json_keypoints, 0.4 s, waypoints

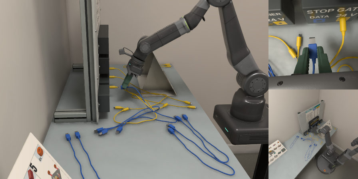R 645 -114 107, 44 2 -90, 3 -100 0, 15. Base. Camera 713 1087 613, -9 -91 -40, -100 9 2
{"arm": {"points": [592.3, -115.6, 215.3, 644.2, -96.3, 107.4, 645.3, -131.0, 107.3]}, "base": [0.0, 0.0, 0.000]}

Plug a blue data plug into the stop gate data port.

{"arm": {"points": [629.2, -131.2, 187.4, 681.3, -120.7, 79.4, 681.4, -141.1, 79.4]}}
